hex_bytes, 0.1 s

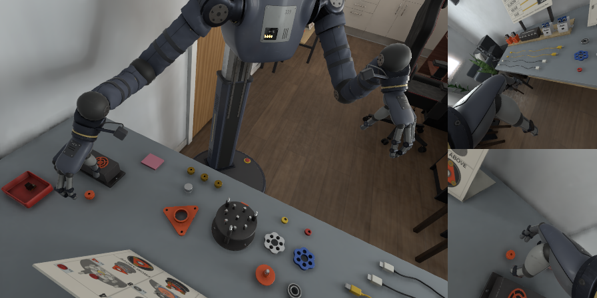R -312 606 421, 0 100 0, -46 0 -89, 66, tips 15 6 125, 24 87 126, 6 87 126, -10 41 65, -21 40 59. L 507 434 530, 0 100 0, -38 0 92, 96, tips 15 12 123, 21 -106 124, 4 -106 125, -13 -107 122, -28 -104 102. Base. Camera 675, 9 70 70, 99 -13 0

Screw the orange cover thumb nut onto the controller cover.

80080080080080080053480681C8008007EE8008007E78008008008007FC7F280D800800800800800800000800800800800800800800800800800800800800800800800800800
